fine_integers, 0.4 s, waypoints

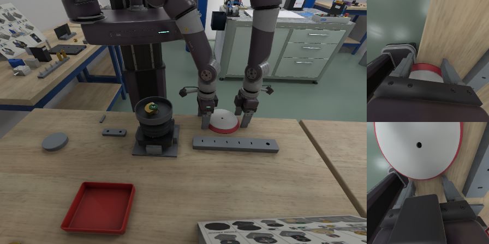R 369 177 15, 0 0 -100, 98 -19 0, 70. L 405 341 12, 0 0 -100, 97 -23 0, 70. Base. Camera 851 -71 499, -69 23 -68, 30 95 2
36884,17660,1547,24229,19970,4,7014,40485,34118,1186,24602,19492,37,7006,0,0,0

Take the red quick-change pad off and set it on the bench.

36962,17177,4598,24402,19759,-28,7314,40733,34427,2874,24615,19490,18,7045,-10,-2,1
